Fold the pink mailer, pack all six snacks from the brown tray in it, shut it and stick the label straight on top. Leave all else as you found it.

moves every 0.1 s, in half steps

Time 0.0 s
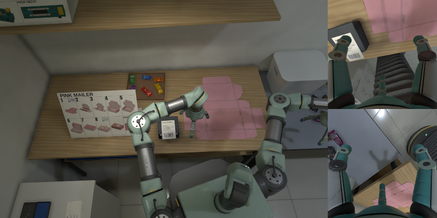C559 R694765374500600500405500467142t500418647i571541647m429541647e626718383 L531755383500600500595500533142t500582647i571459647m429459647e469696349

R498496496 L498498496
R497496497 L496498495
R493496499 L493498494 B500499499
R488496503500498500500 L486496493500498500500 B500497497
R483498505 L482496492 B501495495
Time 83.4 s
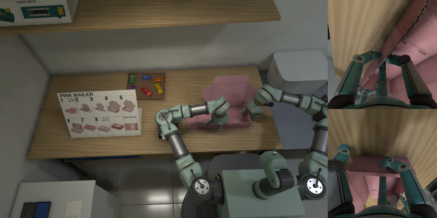C559 R615785410489599505456499410057t500416645i509499645m488509648e684726375 L572786392517598502414514549000t500505644i508494643m495497645e494739377

Ri486496492
Rt500514503
Rt500532507
Rt500535506m507494497
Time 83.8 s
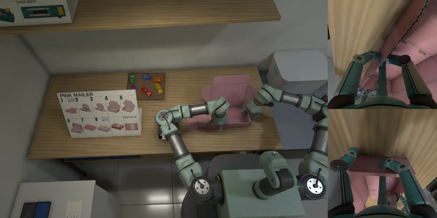C559 R615785410489599505456499410041t500438651i508497644m487508648e684726375 L572786392517598502414514549000t500505644i508494643m495497645e494739377

Rt500534501i488498493
Rt500524497
Rt500517495m507493496
Rt500511496
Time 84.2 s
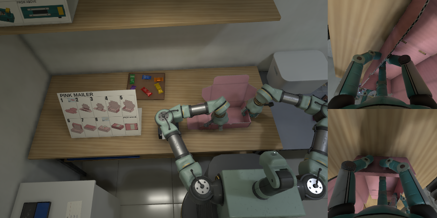C559 R615785410489599505456499410021t500469648i508496643m487508648e684726375 L572786392517598502414514549000t500505644i508494643m495497645e494739377

Ri489499494
hold
hold
R499502512501500494500t500488494i492504490m513492485
R496508520501498490500
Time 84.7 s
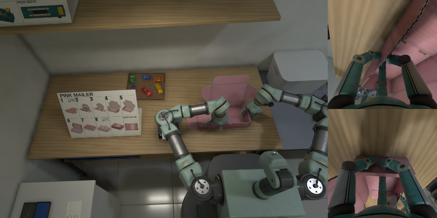C559 R615786410490599505456500410019t500471646i508497642m488508647e684726375 L572786392517598502414514549000t500505644i508494643m495497645e494739377

R494510526501496486500m512492486
R494508526501496486500t500499495
R496504520503498490500t500503494i492502495
hold
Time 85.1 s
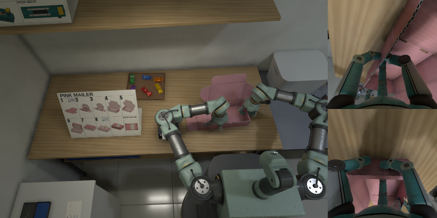C559 R614787413497600505457503410022t500464638i508498637m490508640e678724378 L572786392517598502414514549000t500505644i507494643m494498645e494739377

Rm510492492
Rt500501498
Rt500502498i492502496 L498526496
Rt500503498m509492493
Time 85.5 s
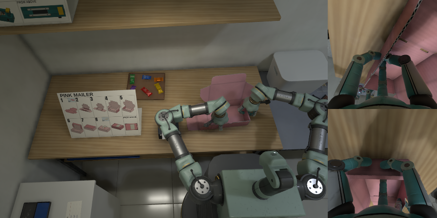C559 R614787414497600505457504410021t500466634i508498636m490508640e677724378 L572786392517598502414514549000t500505644i507494643m494498645e494739377

Rt500504499
Rt500504499
hold
Ri493502497
